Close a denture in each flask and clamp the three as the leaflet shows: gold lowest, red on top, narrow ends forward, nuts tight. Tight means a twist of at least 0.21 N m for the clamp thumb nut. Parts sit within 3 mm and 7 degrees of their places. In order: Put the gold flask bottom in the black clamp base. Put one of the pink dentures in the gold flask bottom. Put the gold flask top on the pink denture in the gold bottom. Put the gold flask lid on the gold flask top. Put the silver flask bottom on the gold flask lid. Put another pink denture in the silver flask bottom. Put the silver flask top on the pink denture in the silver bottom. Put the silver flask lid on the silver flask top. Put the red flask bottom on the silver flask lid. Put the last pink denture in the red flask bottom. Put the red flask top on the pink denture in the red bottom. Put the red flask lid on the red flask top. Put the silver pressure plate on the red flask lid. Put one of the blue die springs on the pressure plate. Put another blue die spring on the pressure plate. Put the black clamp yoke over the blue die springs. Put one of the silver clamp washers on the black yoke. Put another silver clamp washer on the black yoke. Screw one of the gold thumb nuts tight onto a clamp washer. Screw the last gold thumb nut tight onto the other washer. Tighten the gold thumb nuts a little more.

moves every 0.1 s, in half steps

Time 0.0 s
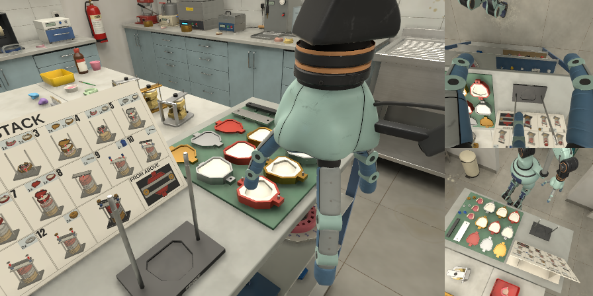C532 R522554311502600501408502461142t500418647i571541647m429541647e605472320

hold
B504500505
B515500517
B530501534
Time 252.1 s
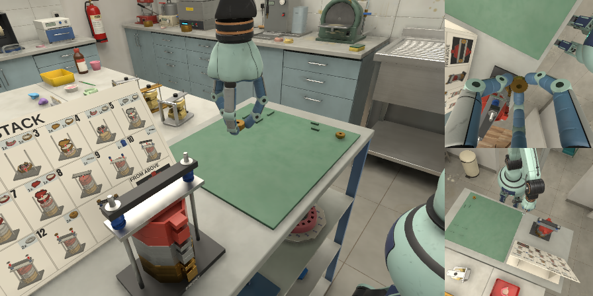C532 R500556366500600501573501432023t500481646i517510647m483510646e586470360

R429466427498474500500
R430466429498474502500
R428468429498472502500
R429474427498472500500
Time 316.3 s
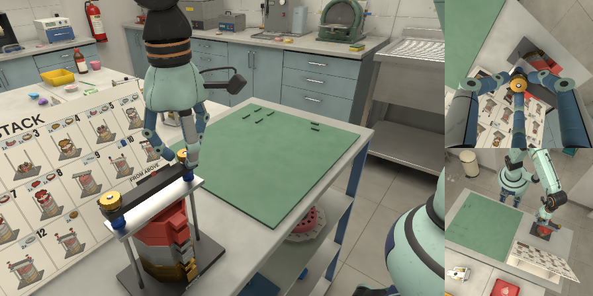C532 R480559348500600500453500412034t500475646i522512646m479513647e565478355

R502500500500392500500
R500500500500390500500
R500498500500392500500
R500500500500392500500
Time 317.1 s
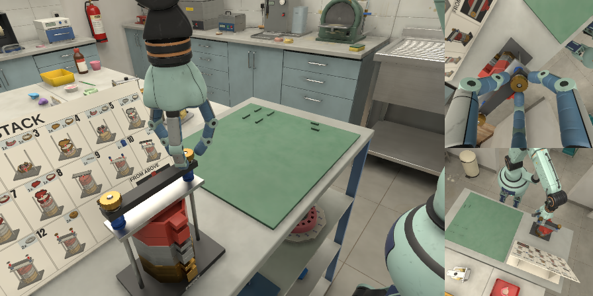C532 R480559348500600500591500459034t500475646i522512646m479513647e565478355

R500500500500438500500
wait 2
R500500500500500500500
hold
Rt500504500i496498500m504497500
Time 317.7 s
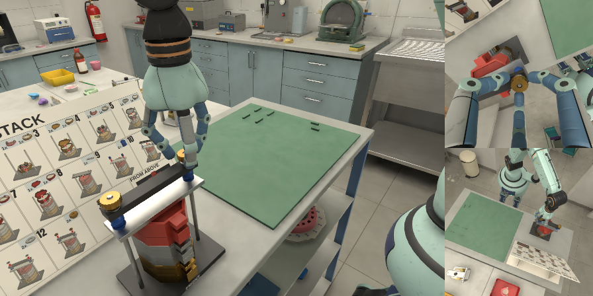C532 R480559348500600500599500486034t500475646i522512646m479513647e565478355

R500500500500504500500
R500500500500508500500t500504500i496498500m504497500
R502500500500512500500t500504500i498499500m505497500
R502500500500522500500t500504500i500501500m500500499
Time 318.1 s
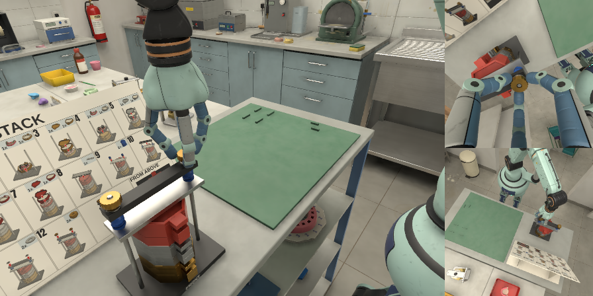C532 R480559348500600500598500480027t500479647i519510647m482511647e565478355

R500500502500556500500t500502499i496498498m504498498
R500500502500590500500t500506497i491495496m508495496
R500500502500604500500t500508496i488493495m511493495
R500500500500606500500t500509496i488494494m512492494
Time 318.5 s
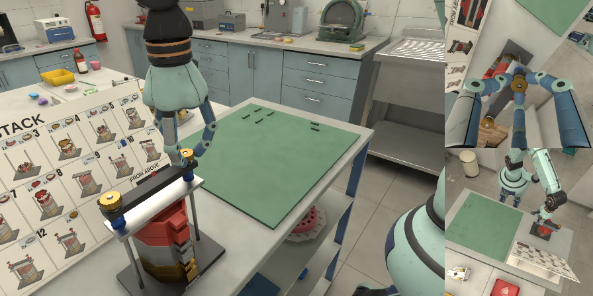C532 R480559348500600500578500437025t500480646i518510646m483511647e565478355

R500500500500606500500t500509496i487493494m513491494
R500500500500608500500t500510495i486493493m513491493
R500500500500608500500
R500500500500606500500
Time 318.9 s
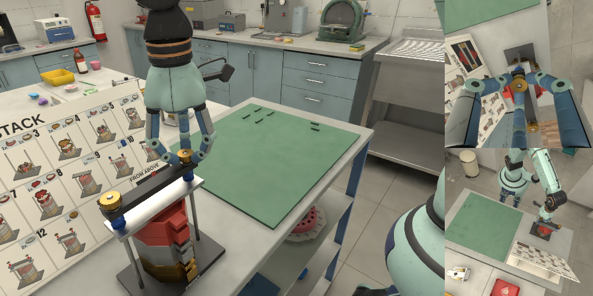C532 R480559348500600500497500400024t500480646i518510646m484510646e565478355

R500500500500606500500t500510496
R500500500500608500500
R500500500500606500500
R500500500500608500500
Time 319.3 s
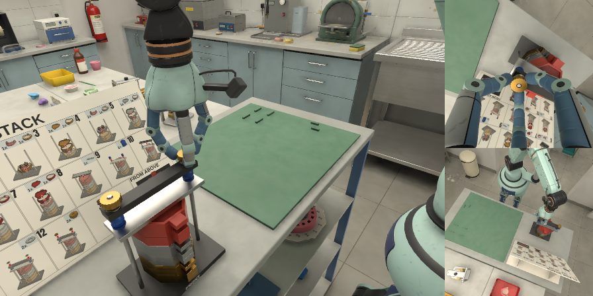C532 R480559348500600500433500426024t500480646i518509646m484510646e565478355

R500500500500608500500
R500500500500606500500
R500500500500608500500
R500500500500608500500i486494494m512491494
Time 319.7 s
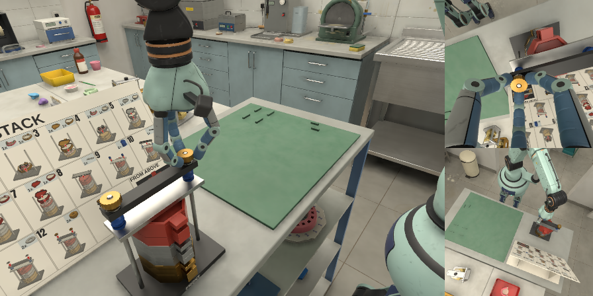C532 R480559348500600500400500508024t500480646i518509646m484510646e565478355

R500500500500608500500
R500500500500608500500
R500500500500608500500
R500500500500608502500
